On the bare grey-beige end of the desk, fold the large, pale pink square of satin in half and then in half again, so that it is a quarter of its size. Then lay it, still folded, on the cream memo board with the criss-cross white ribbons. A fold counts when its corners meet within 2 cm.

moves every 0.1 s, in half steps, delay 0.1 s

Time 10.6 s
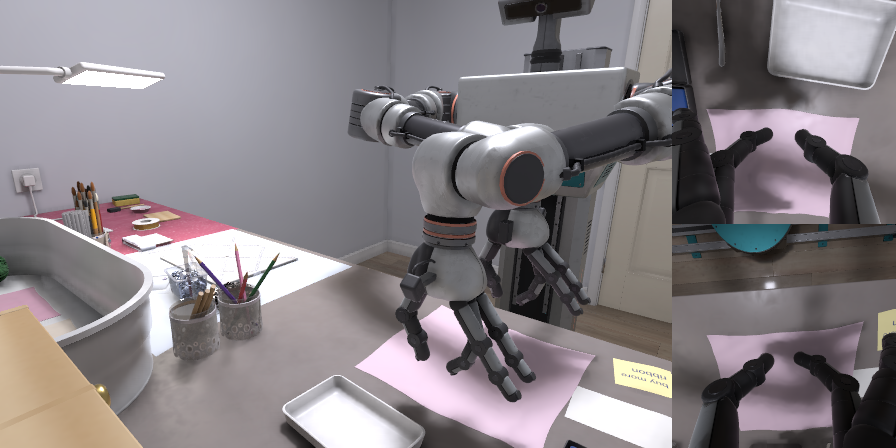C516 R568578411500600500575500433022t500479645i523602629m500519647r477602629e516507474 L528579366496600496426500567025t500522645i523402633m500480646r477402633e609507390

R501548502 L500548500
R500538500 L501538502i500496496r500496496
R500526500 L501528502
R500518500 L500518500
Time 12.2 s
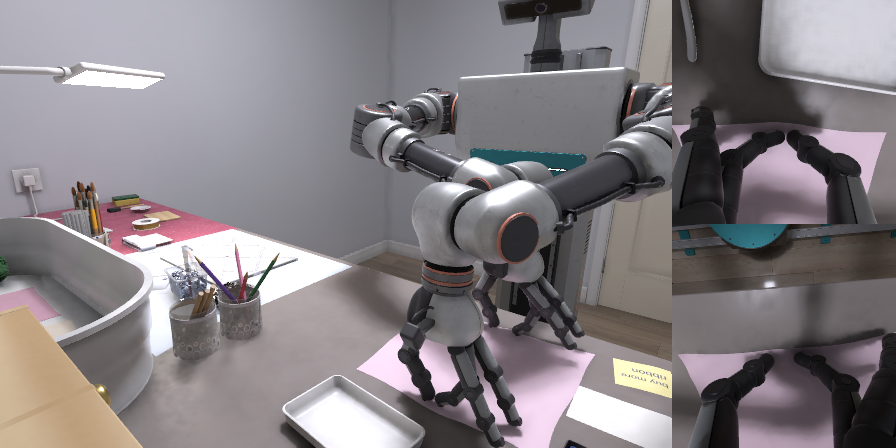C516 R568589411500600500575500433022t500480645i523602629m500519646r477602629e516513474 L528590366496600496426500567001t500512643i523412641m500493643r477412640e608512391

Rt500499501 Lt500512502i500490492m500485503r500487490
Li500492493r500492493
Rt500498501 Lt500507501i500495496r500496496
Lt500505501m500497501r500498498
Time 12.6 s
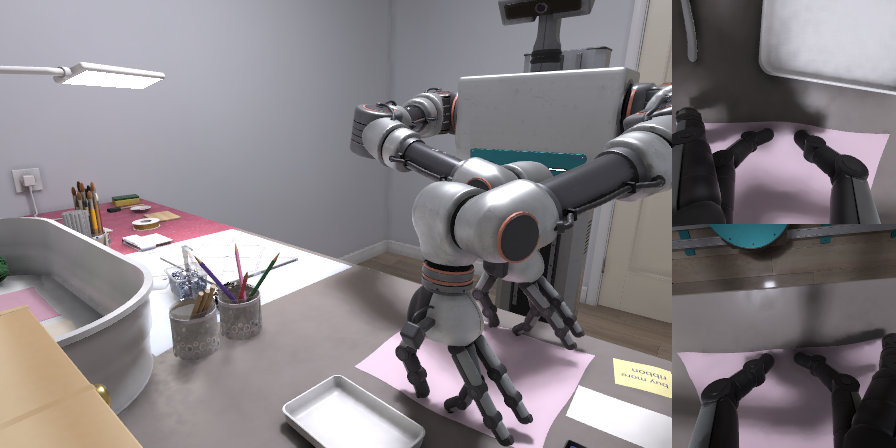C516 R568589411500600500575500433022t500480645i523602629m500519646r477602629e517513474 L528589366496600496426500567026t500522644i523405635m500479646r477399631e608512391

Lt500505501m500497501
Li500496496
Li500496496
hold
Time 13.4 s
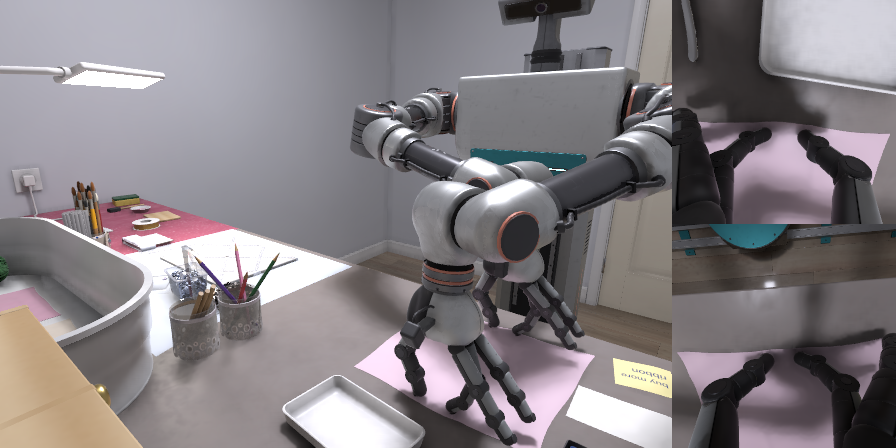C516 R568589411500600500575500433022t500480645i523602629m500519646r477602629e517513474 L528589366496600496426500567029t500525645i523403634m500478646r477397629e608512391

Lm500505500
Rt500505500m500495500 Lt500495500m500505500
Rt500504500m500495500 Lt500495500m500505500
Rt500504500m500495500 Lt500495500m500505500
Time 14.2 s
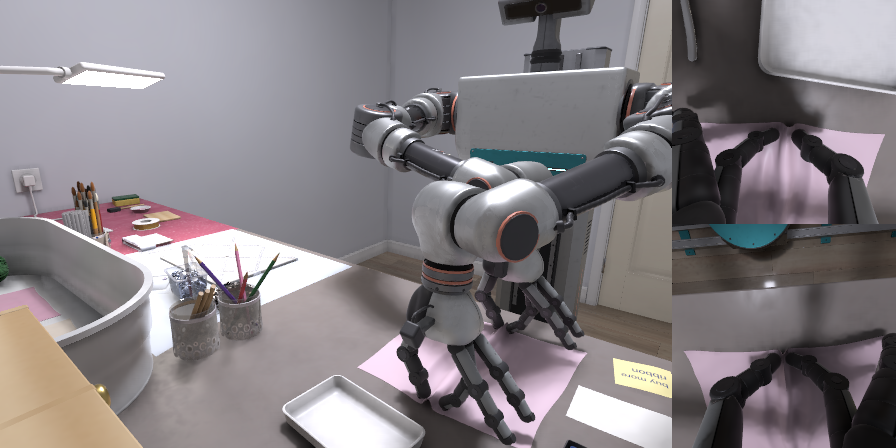C516 R568589411500600500575500433001t500489644i523602629m500508646r477602629e516513474 L528589366496600496426500567010t500517645i523402633m500489647r477397629e608512391

Rt500504500m500495500 Lt500495500m500505500
Rt500504500m500495500 Lt500495500m500505500
Rt500501500m500498499 Lt500495500m500505500
Rt500512495i500497503m500482491r500497503 Lt500495500m500506500
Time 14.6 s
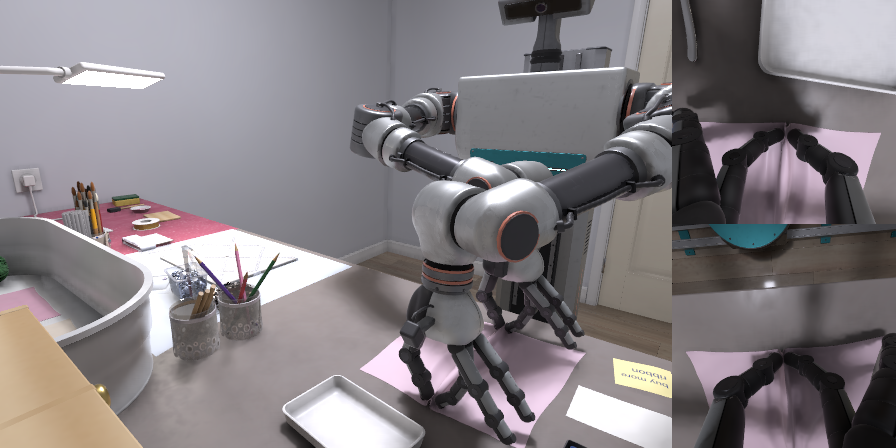C516 R568589411500600500575500433000t500489646i523602629m500507648r477602629e516513474 L528589366496600496426500567000t500512645i523402633m500494647r477397629e608512391

Rt500522488i500495504m500468479r500495504 Lt500494500
Rt500528483i500494505m500460470r500494505 Lt500493499m500503499
Ri500494505r500494505 Lt500487495i500496497m500518491r500502502
Ri500494505r500494505 Lt500477488i500499499m500533479r500506505
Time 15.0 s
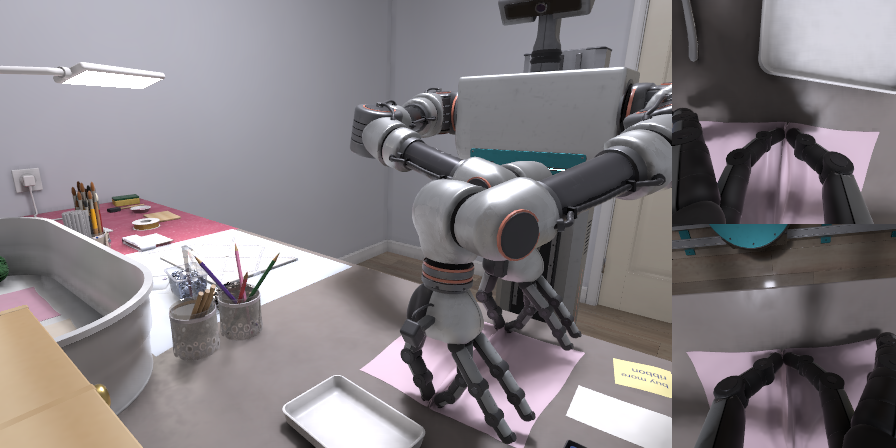C516 R568589411500600500575500433000t500491645i523597633m500506647r477597633e516513474 L528589366496600496426500567000t500511647i523402633m500494648r477398629e608512391

R502502499i500493505r500493505 L501504497t500470481i500503502m500543467r500506505
R502492496i500493504r500493504 L502496496i500507505r500506505
R505478497i500493504r500493504 L507482496i500506505r500506505
R509458496i500493504r500493504 L510460493i500507505r500507505
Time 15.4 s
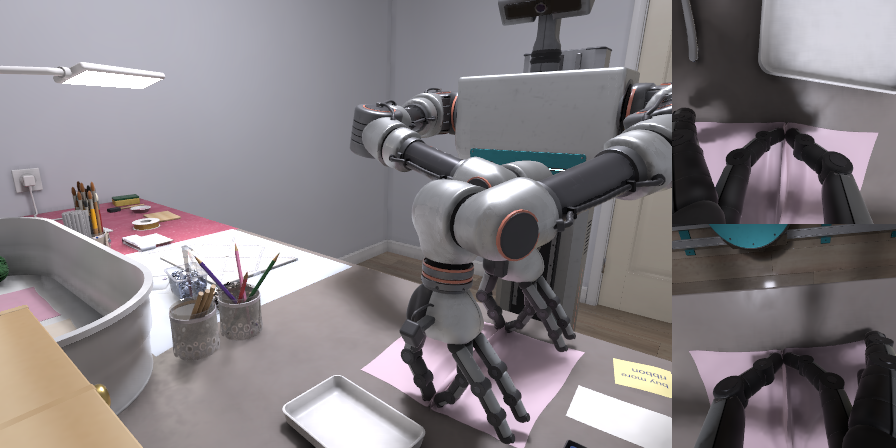C516 R568588411500600500575500433000t500490645i523589639m500506646r477589639e517511474 L528588366496600496426500567000t500510646i523405636m500495648r477404635e609511390

R516444492i500493504r500493504 L514442493i500507504r500507505
R524434486i500493504r500493504 L524434489i500505503r500505504
R534432482i500494503r500494503 L533432481i500506503r500505503
R544434476 L542434477i500507504r500502501
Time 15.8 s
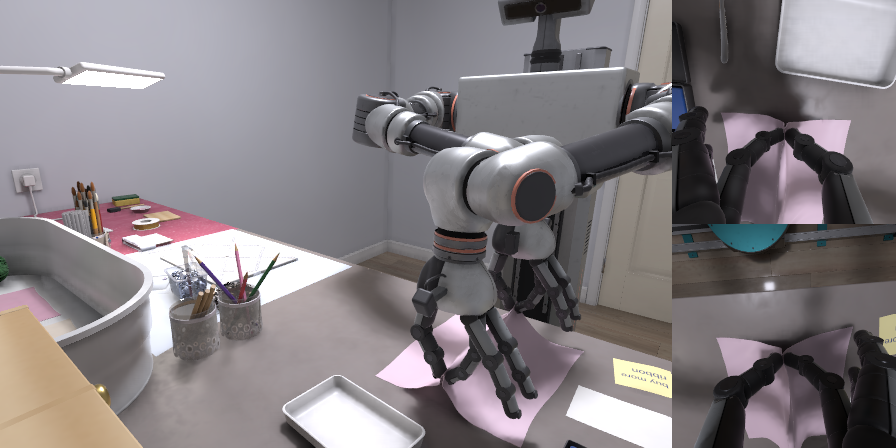C516 R571577409500600500575500433000t500490645i523582643m500506646r477582643e519506472 L532577364496600495426500567000t500510646i523412640m500495648r477410639e613504387

R549440472i500497501r500497501 L546438475r500499500
R546448475500502500500 L544448476i500505503
R537458480 L537458480
R529468483 L528468484r500499499
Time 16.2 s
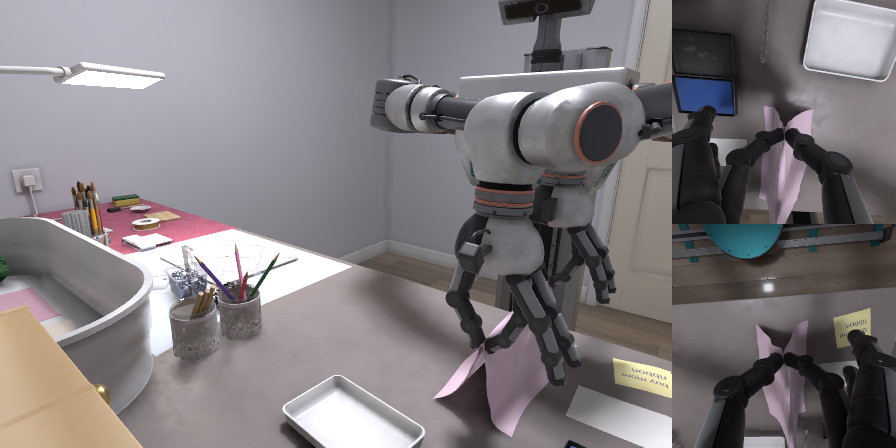C516 R582563403500600500574500433000t500491645i523577645m500506647r477577645e530499467 L542563358496600495426500567000t500510646i523420644m500495648r477413641e625495381

R523476487 L521476488r500502501
R513486494 L512486492i500500499r500504502
L503496498r500504502
Lr500504502
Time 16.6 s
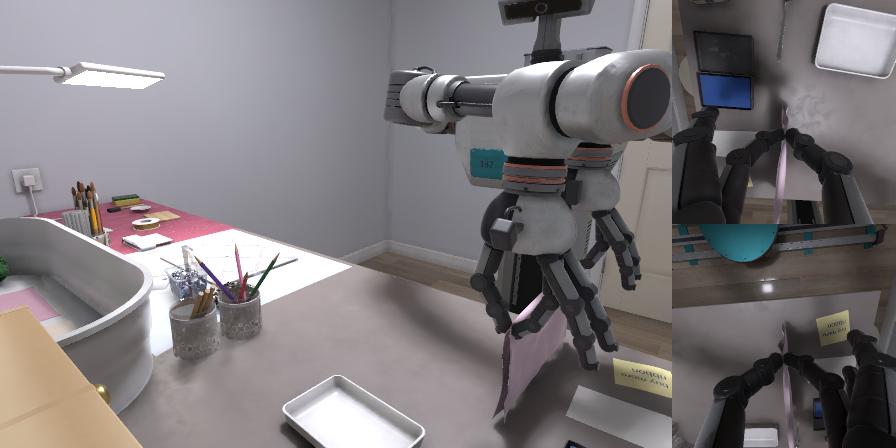C516 R586558401500600500574500433000t500491645i523577645m500506647r477577645e533497465 L546558356496600496426500567000t500510646i523421645m500495648r477415642e628493380

L498502501500502500500i500501501r500504502
Lr500504502
hold
Li500501500r500502501
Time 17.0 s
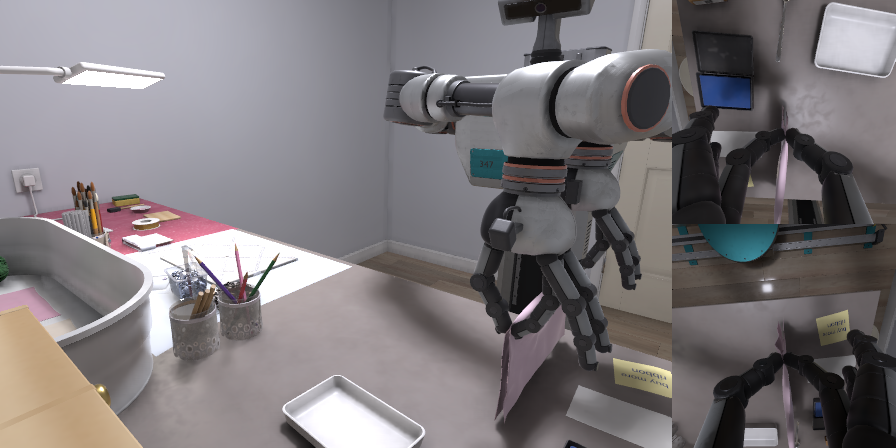C516 R586558401500600500574500433000t500490645i523577645m500506646r477577645e533497465 L546559356496600496426500567000t500510646i523421645m500495648r477419644e628493380

R491504508 L493504507r500502501
R479512519 L479510519
R463518531 L463516531
R452520544 L451522542
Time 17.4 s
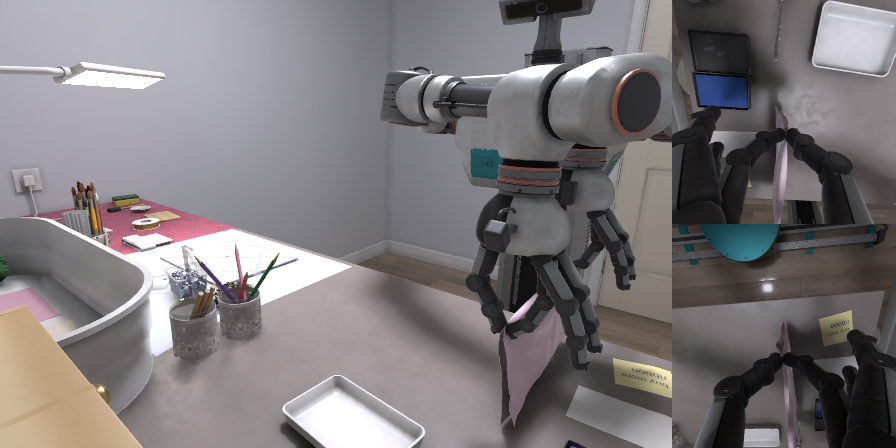C516 R583560404500600500574500433000t500490645i523577645m500506646r477577645e527497468 L543560359496600496426500567000t500510646i523422645m500495648r477421645e624494381

R445524551 L445526551
R442530553 L442530553
R442538550 L442536550
R445544548 L445544548
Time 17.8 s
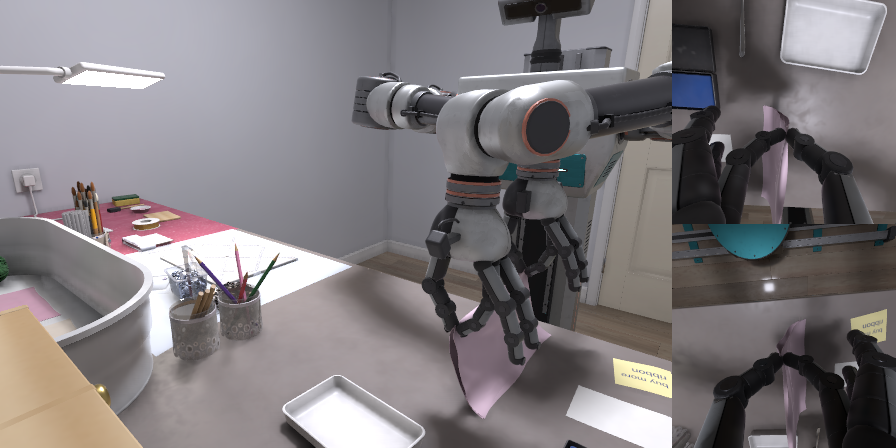C516 R571566415500600499574499433000t500490645i523577645m500506646r477577645e512500476 L531566370496600496426500567000t500510646i523422645m500495648r477421645e613499387

R449550546 L449552546
R454552543 L452554544
R459550536 L458550538
R465544530 L466544532
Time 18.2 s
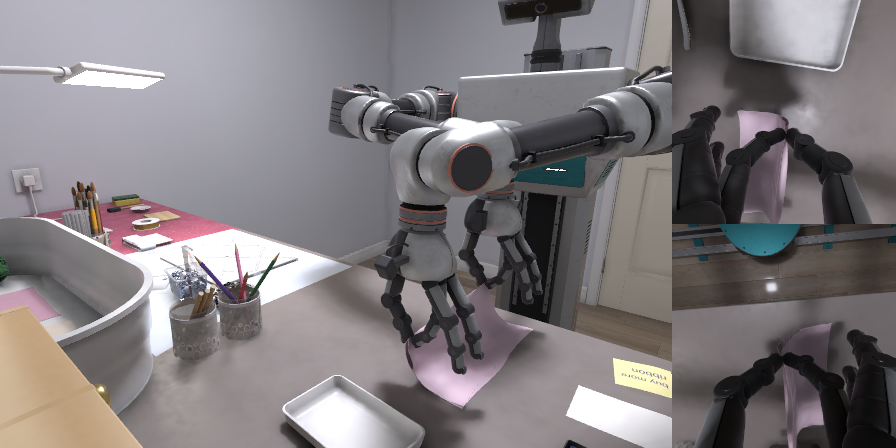C516 R560577425500600500574500433000t500491645i523577645m500506647r477577645e502505485 L520577380496600496426500567000t500510646i523422645m500495648r477421645e602506395

R473534525 L473534525
R479526519 L481526518
R488516510 L488516510
hold
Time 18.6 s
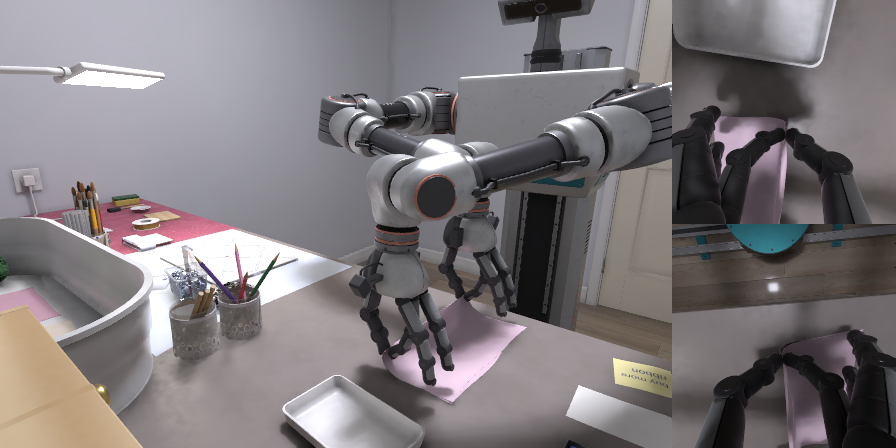C516 R554584429500600500574500433000t500490645i523577645m500506646r477577645e498508489 L514584385496600496426500567000t500510646i523422645m500495648r477421645e597511400

hold
R500500500
hold
Rm500461471 Lt500471482m500542468
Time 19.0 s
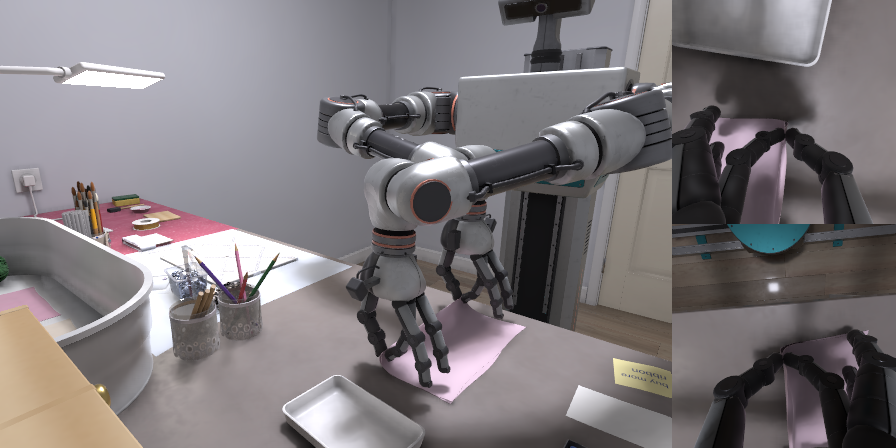C516 R554585430500600500574500433000t500490645i523577645m500506646r477577645e498508489 L514585385496600496426500567000t500510646i523422645m500495648r477421645e597511400

Rt500520489i500506497m500470480r500506497 Lt500478487i500495497m500533478r500495497
Rt500503497i500516491m500492494r500516491 Lt500496495i500486492m500509492r500487493
Rt500490500i500518489m500511500r500518489 Lt500510498i500481489m500488498r500479486
Rt500487500i500517489m500515500r500517489 Lt500512499i500484490m500484499r500483488
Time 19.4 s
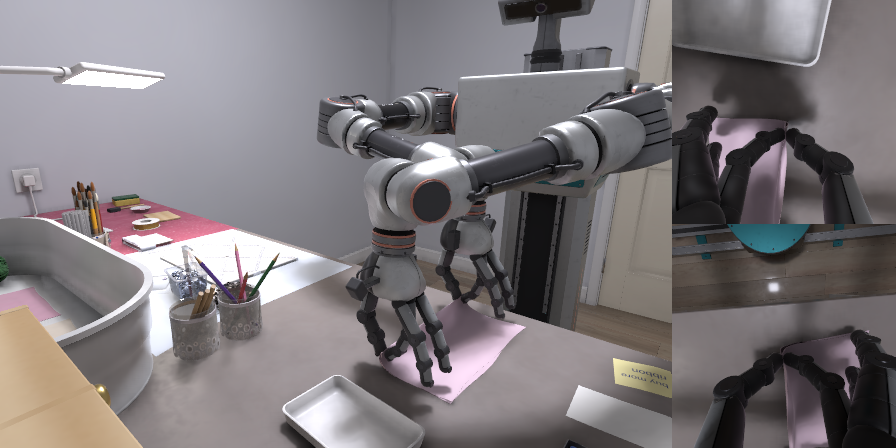C516 R554585430500600500574500433000t500490644i523587640m500507646r477587640e498508489 L514585385496600496426500567000t500511645i523414640m500494646r477413641e597511400

Rt500486501i500513491m500517501r500513491 Lt500514501i500489492m500482501
Rt500493501m500509501 Lt500507501i500493494m500491501r500494495
Rm500502500 Lm500498501
R500498500m500499500 L500498500
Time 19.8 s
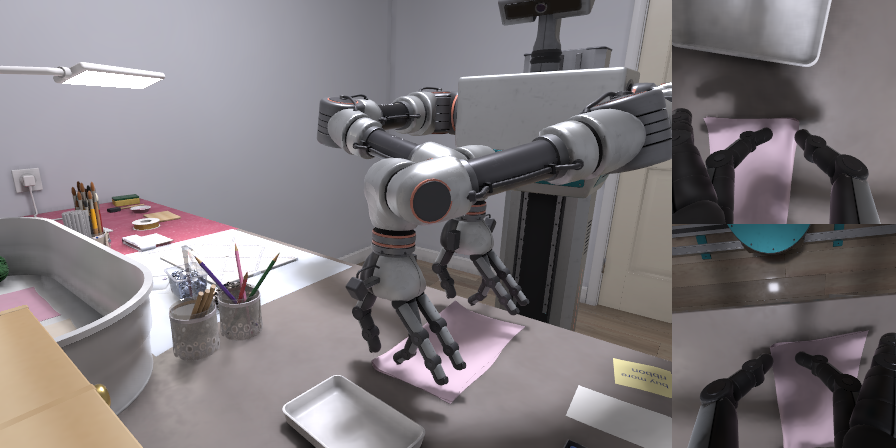C516 R554585430500600500574500433026t500478645i523602630m500522647r477602630e498508489 L514585385496600496426500567027t500523645i523399631m500478646r477398630e597511400

R497480499 L503482498t500499500
R493462500500498500500 L508464497500498500500m500501500
R488464501500488500500i500502498r500502498 L517464496502488499500
R484476501500476500500 L524474493505476497500
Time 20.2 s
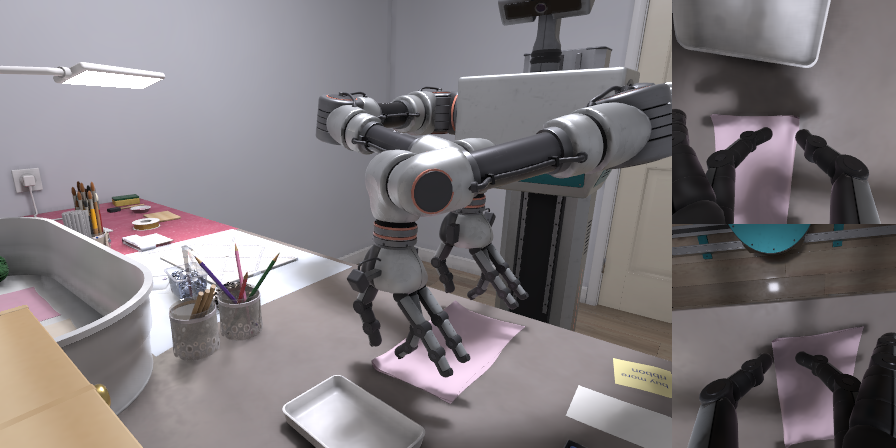C516 R553579430500600500575500434026t500477645i523601631m500521646r477601631e497505490 L515580385496600496425500566025t500522645i523398629m500479647r477397629e599507398

R480482499498470501500 L531482489507470496500
R474484498499466503500 L537484487507466496500e531478475
R474486498501464502500 L540484488505466497500
R476486497500466500500 L541486490505466497500
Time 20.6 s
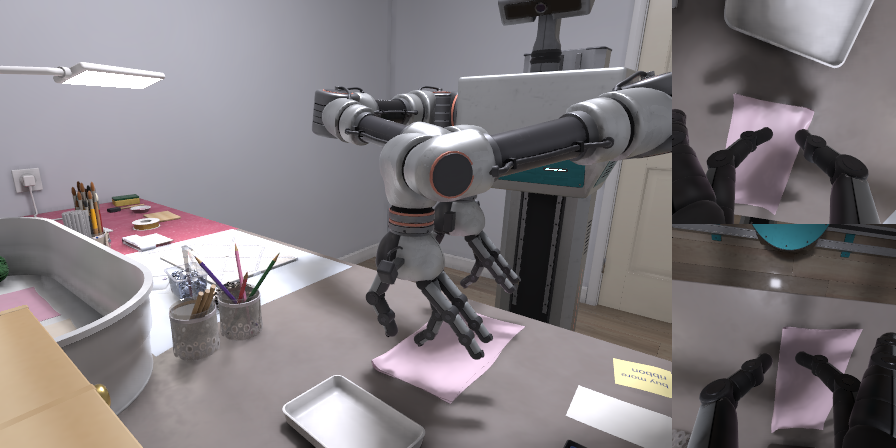C516 R548575429499600499589500454026t500477645i523601631m500521646r477601631e495503492 L523575382499600499412500547025t500522645i523398629m500479647r477397629e605502392

R474486493498466501500 L541486492506466498500
R475486490498466501500 L540486495504464499500
R476486489500466500500 L539486498503464498500
R477486487500464500500 L538486499502466499500
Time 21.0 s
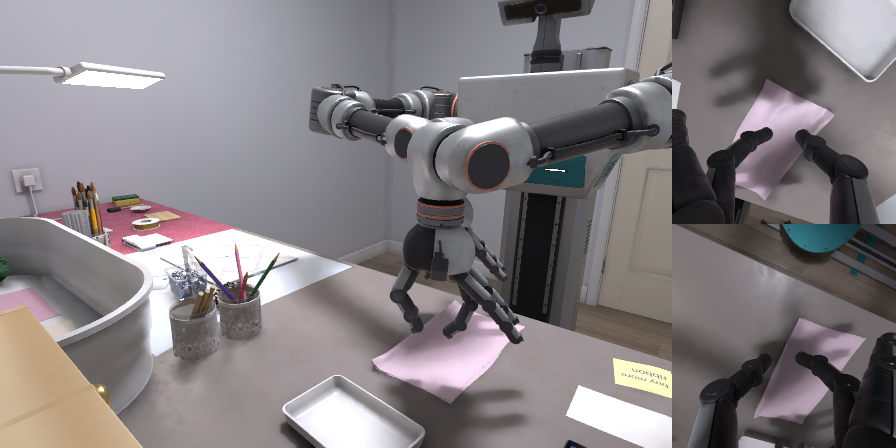C516 R543572428500600498598500479026t500477645i523601631m500521646r477601631e493502495 L532572381500600502402499521025t500522645i523398629m500479647r477397629e614499386

R477488484498464501500 L536486500502466499500
R479490483498466501500 L535490503502464499500
R482492481498466501500 L533492507502464499500
R483494478497466499500 L532494508502466499500
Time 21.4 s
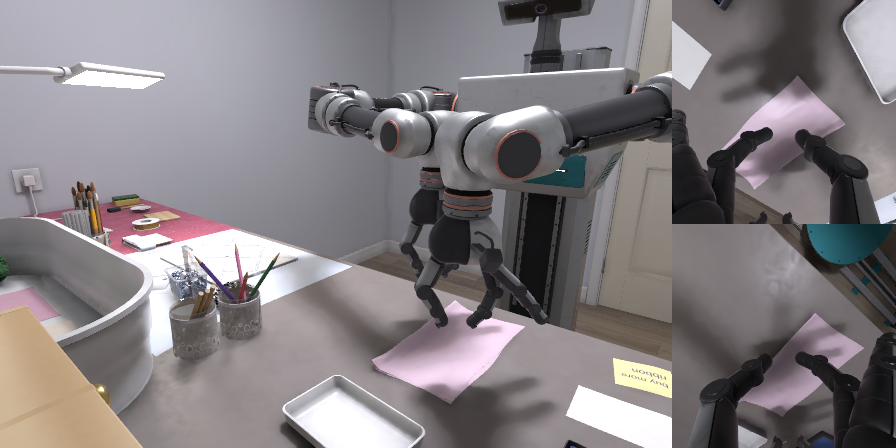C516 R538570424500600498600500506026t500477645i523601631m500521646r477601631e493501495 L540570381499600502400499494025t500522645i523398629m500479647r477397629e622495382

R485498477499466498500 L530496509503466501500
R487500477500464500500 L527498511503464501500
R491500475498464501500 L525500512502464499500
R492500474498466501500 L525500512502466499500
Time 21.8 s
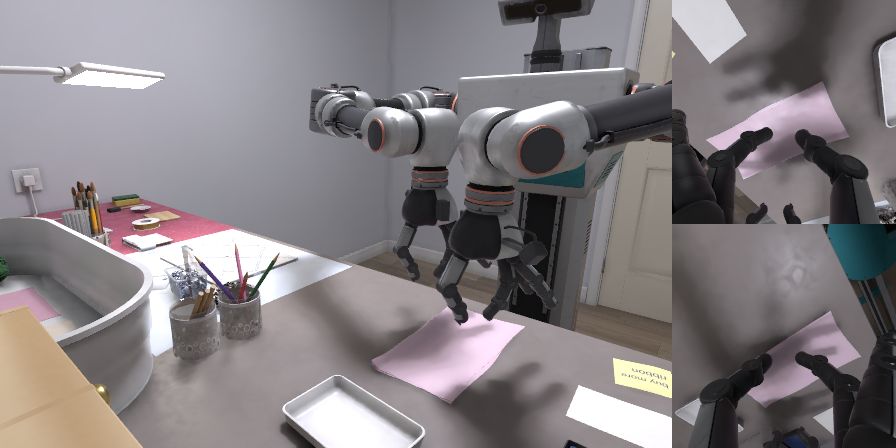C516 R535569420501600497596500529026t500477645i523601631m500521646r477601631e494502494 L545569384498600503404499471025t500522645i523398629m500479647r477397629e628494380

R494500473497466499500 L520500513503466501500
R495500474497466499500 L519502511503466501500
R498500475500466500500 L518502512502466499500
R500500474500468500500 L516500513502468499500
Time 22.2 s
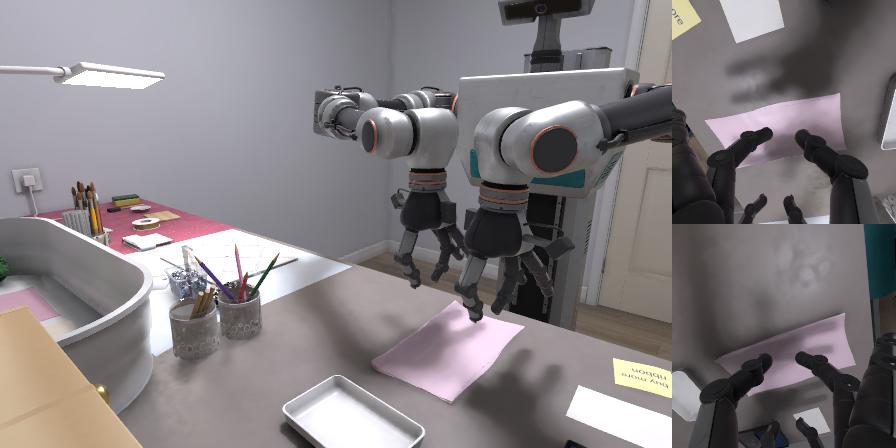C516 R533569413503600496583500556026t500477645i523601631m500521646r477601631e497504490 L551569387497600504418500443025t500522645i523398629m500479647r477397629e633492378

R499500477497474499500 L512498511501474502500
R500500481497478499500 L509500511501478502500e509486499
R498500487498482501500 L507500507502482499500e504492499
R499500491500488500500 L505500504502488499500e504496499
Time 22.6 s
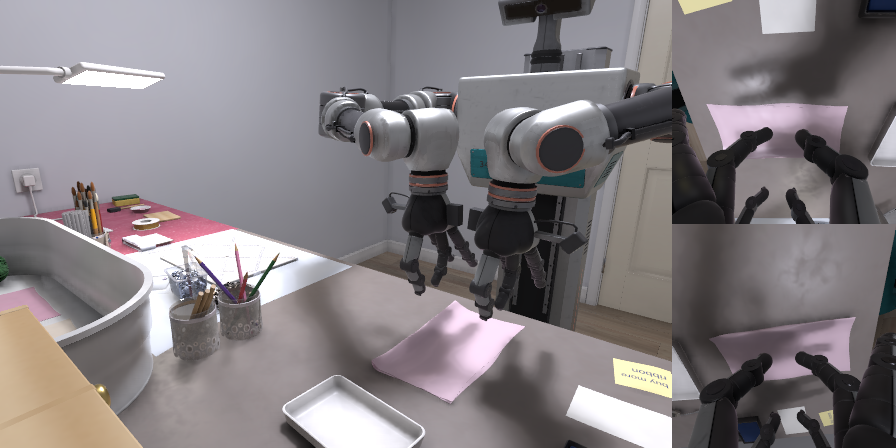C516 R533569409504600496570500572026t500477645i523601631m500521646r477601631e500504487 L553569389496600503430500428025t500522645i523398629m500479647r477397629e635490377

R499500496500494500500 L502500503500494500500
R502500499
hold
hold
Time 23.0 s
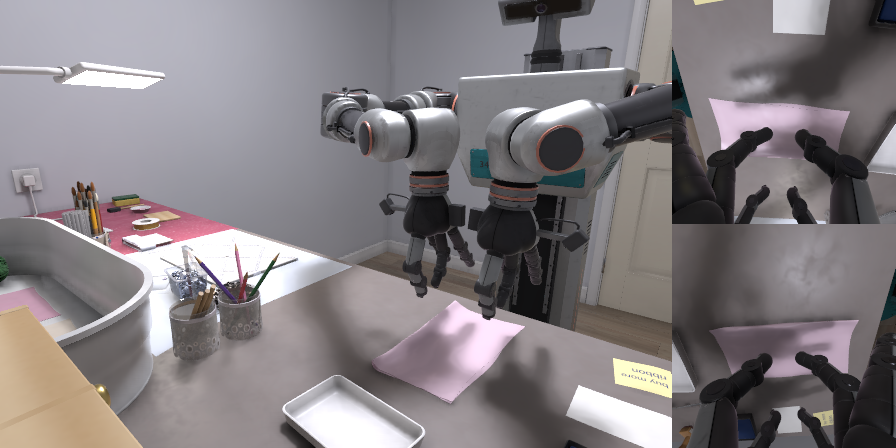C516 R533569408504600496567500574026t500477645i523601631m500521646r477601631e500505487 L554569390496600503433500425025t500522645i523398629m500479647r477397629e636490377

hold
hold
hold
hold
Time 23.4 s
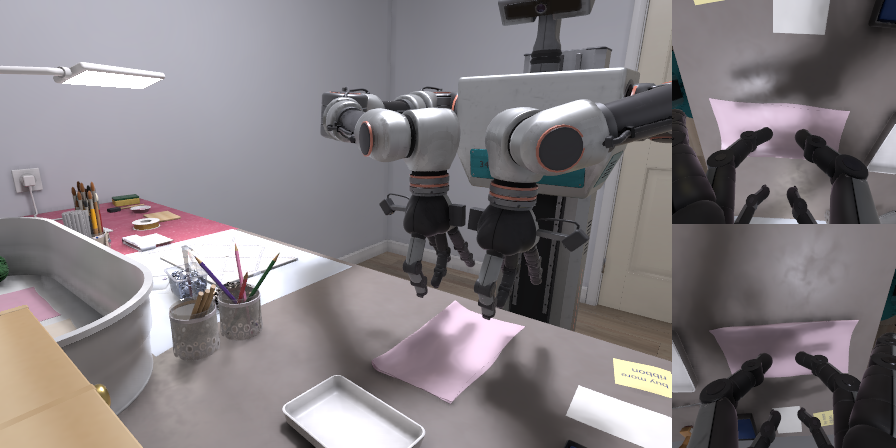C516 R533569408504600496567500574026t500477645i523601631m500521646r477601631e500505487 L554569390496600503433500425025t500522645i523398629m500479647r477397629e636490377

R499514503 L499514503
R499530506 L500530507
R498546508 L498544511
R499554510 L496552512
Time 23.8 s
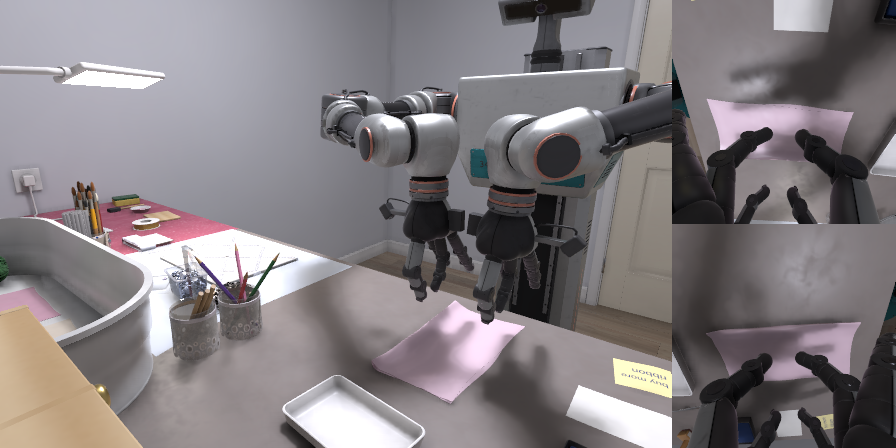C516 R533573409504600496567500574026t500477645i523601631m500521646r477601631e499508487 L553573391496600503433500425025t500522645i523398629m500479647r477397629e634493377

R501554509 L498556511
R500552507 L499552510502502499500
R501544504 L499544506
R501536502 L499536503
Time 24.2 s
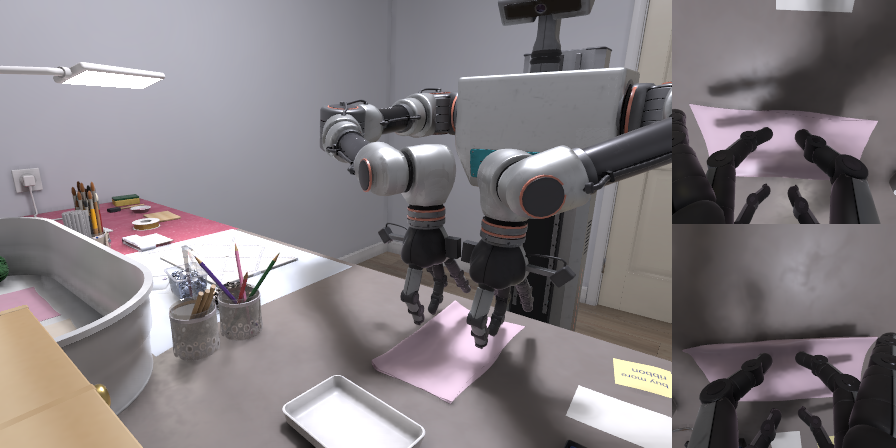C516 R533585411504600497567500574026t500477645i523601631m500521646r477601631e499514488 L553585393497600504433501426025t500522645i523398629m500479647r477397629e632499378

R500524500 L500524500
R500514500 L500516500
R500506500
R500506500 Lt500501500
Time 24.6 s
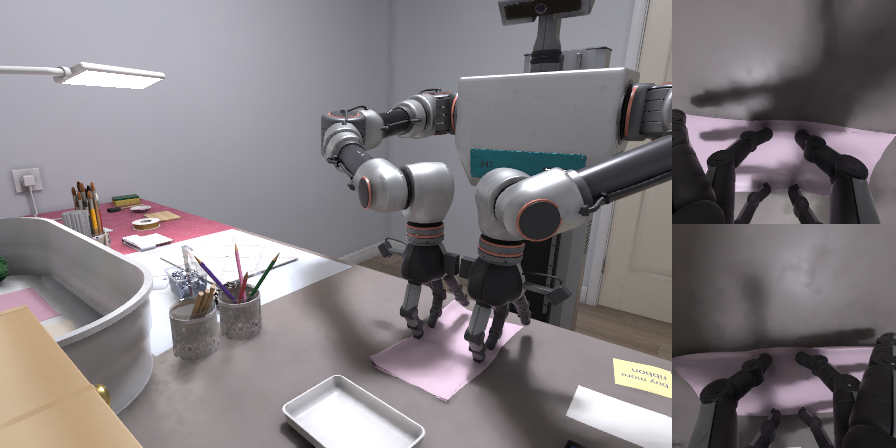C516 R533589411504600496567500574026t500477645i523601631m500521646r477601631e500515488 L553589393496600504433501426024t500521645i523398629m500480647r477397629e631501378

L500506500500500500500
hold
Rt500501500
Rt500505500i500502498m500496500r500502498 Lt500496500m500505500
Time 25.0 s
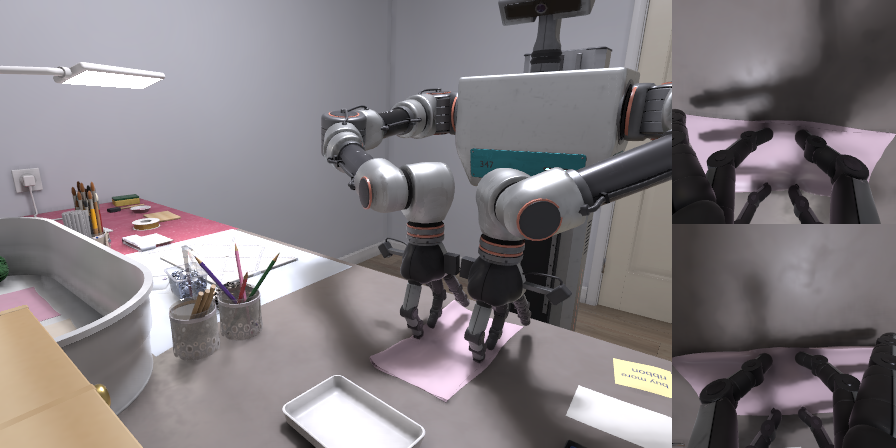C516 R533589410504600496567501574025t500478645i523601631m500520646r477601631e500515488 L553589393496600504433500426024t500522644i523398629m500480646r477397629e631501378

hold
Rt500505500m500496500
Rt500505500m500496500 Lt500496500m500504500
Rt500505500m500496500 Lm500504501
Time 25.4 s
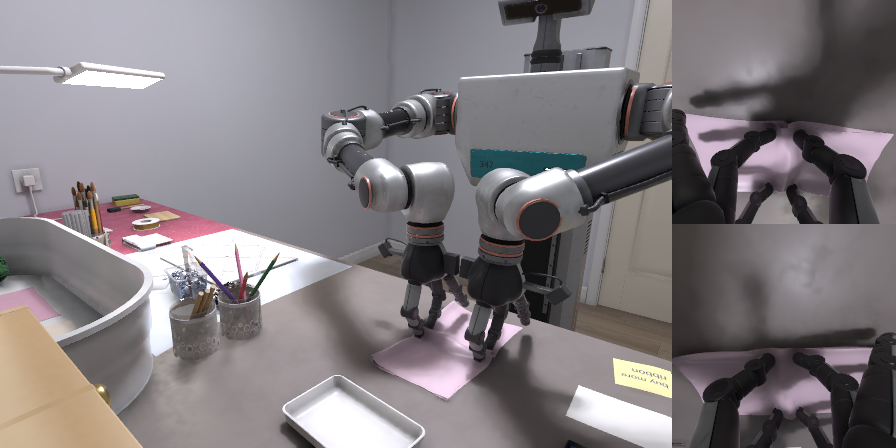C516 R533589410504600496567501574017t500482645i523600631m500517646r477600631e500515488 L553589393496600504433500426017t500519644i523398629m500485646r477397629e631501378

Rt500505500m500496500 Lt500496501m500504501
Rt500505500m500496500 Lm500504501
Rt500505500m500496500 Lt500496500m500505500
Rt500504500m500496500 Lt500495500m500505500
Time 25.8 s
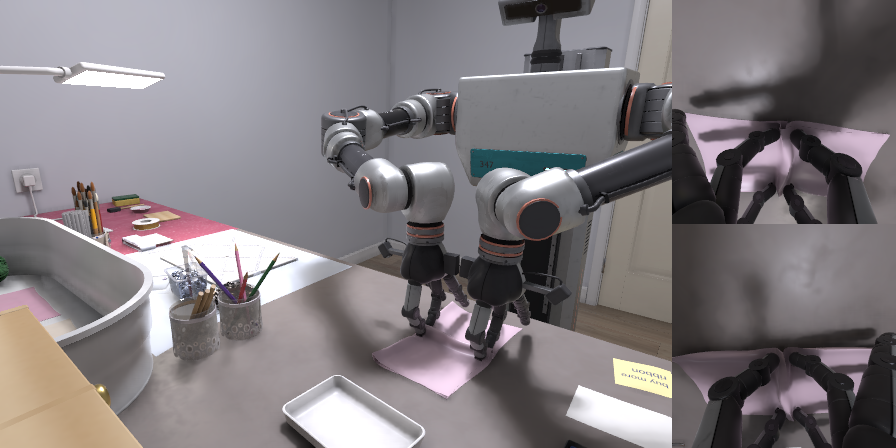C516 R533589410504600496567501574007t500487645i523600631m500512646r477600631e500516488 L553589393496600504433500426008t500515645i523398629m500489647r477397629e631501378

Rt500504500m500496500 Lt500495500m500505500
Rt500504500m500496500 Lm500505500
Rt500504500m500496500 Lt500495500m500505500
Rt500504500m500495500 Lt500500499m500506500
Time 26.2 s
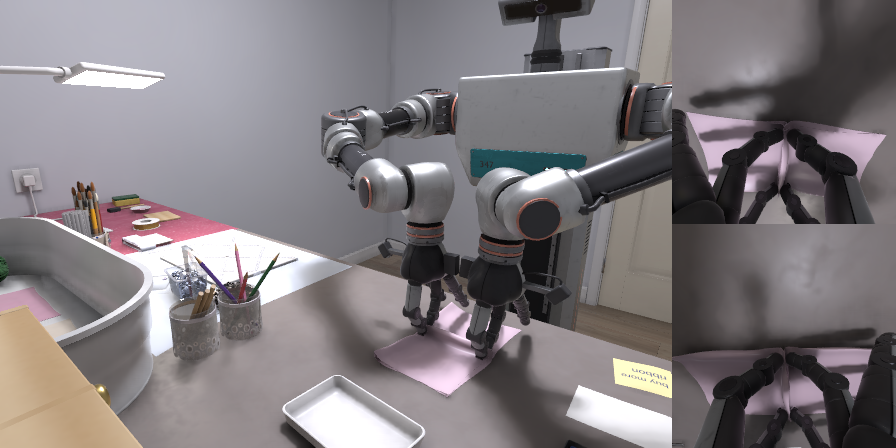C516 R533589411504600496567501574001t500491645i523600631m500509647r477600631e500515488 L553589393496600504433500426001t500512645i523398629m500493647r477397629e631501378

Rt500499500 Lt500493497i500501501m500510495r500501501
Rt500506497i500502498m500490496r500502498 Lt500482491i500504504m500525485r500504503
Rt500517491i500499501m500475486r500499501 Lt500472485i500506505m500536473r500506505
Rt500527485i500496503m500463475r500496503 Lt500471483i500506505m500539470r500506505
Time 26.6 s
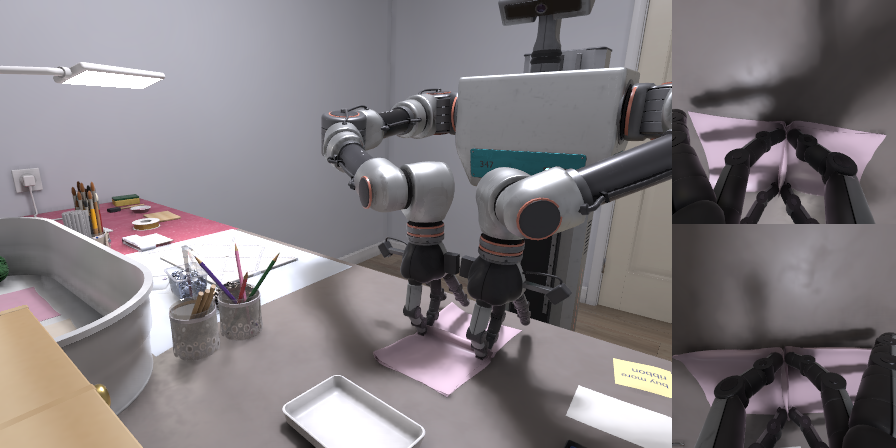C516 R533589411504600496567500574000t500490645i523600631m500508647r477600631e500515488 L553589393496600504433500426000t500512645i523399631m500495647r477400631e631501378

Rt500529483i500494505m500461472r500494505 Li500506505m500539471r500506505
R500498500i500493505r500493505 L502500499i500506505r500506505
R504486502t500528483i500494505r500494505 L504486502i500507505r500507505
R510466508i500494504r500494504 L509466506r500506504
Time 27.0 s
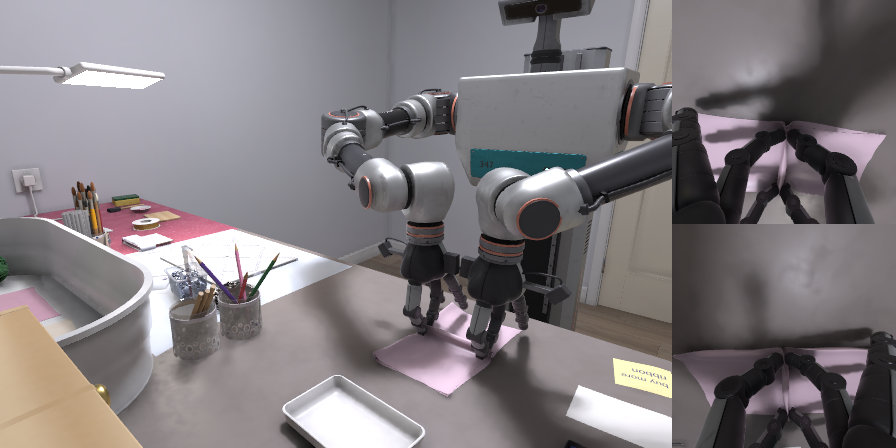C516 R533589411504600496567500574000t500491645i523593637m500508646r477593637e499515488 L553589393496600504433500426000t500512645i523407637m500495646r477407637e632500378

R514444514i500494504r500494504 L516444513
R524432525e488454508 L525434524i500504502r500504502
R535430535i500496502r500496502 L535430535i500504503r500504502e531450496
R545434542 L544432541i500505503r500504502
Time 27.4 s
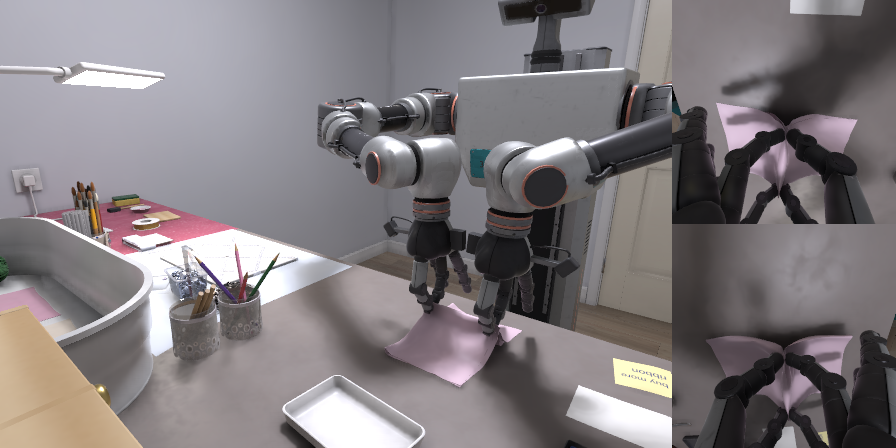C516 R538577415504600496567501574000t500491645i523587641m500508646r477587641e497506490 L557577397496600504433500426000t500512645i523413641m500495646r477413641e638491377

R553438547i500497501r500497501 L551438548i500503502r500505502
R551448548i500496502r500496502 L553450547i500499499r500505502
R545456542i500495502r500495502 L546456541i500499499r500505502
R536464533502502499500i500495502r500495502 L536464533r500504502
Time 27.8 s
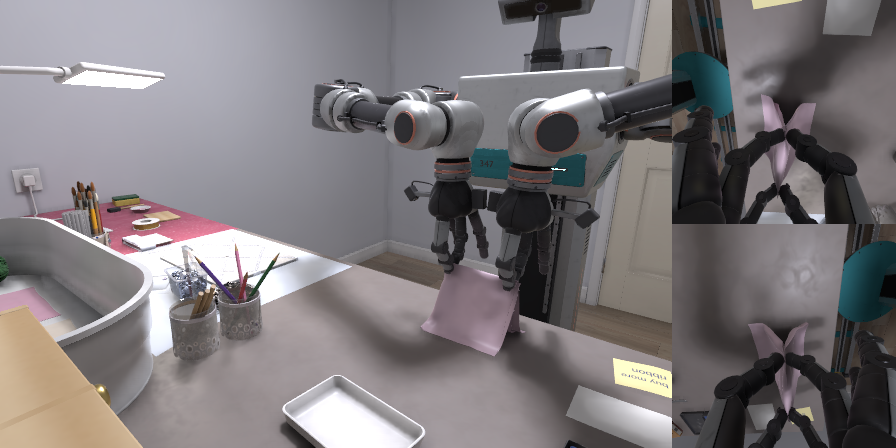C516 R548564425503600496567501574000t500491645i523583643m500508646r477583643e495498492 L568564407495600503433499426000t500512645i523415642m500495646r477419644e646483376

R529474526i500496502r500496502 L528474527i500502501
R518484517 L518484519i500503502
R507492507 Li500503502
Li500502501
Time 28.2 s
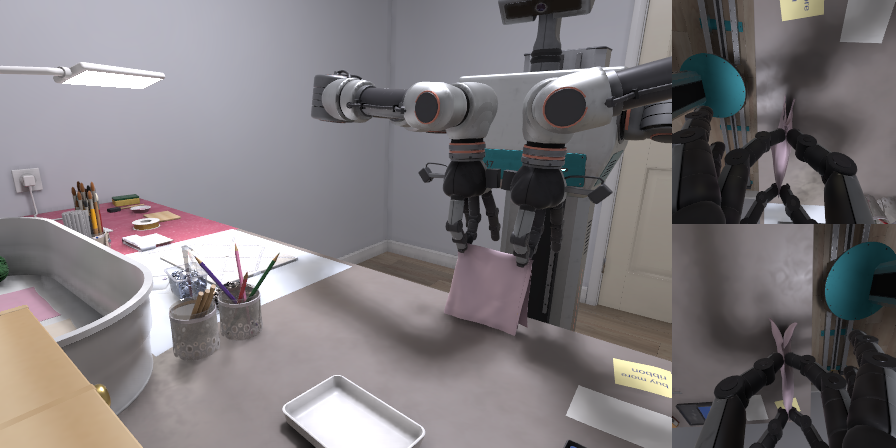C516 R554559430504600496568501574000t500491645i523578645m500508646r477578645e495495493 L573558412496600504433500426000t500512645i523417643m500495646r477422645e649480376

Li500500499
Li500499499
Li500501500
Li500504502
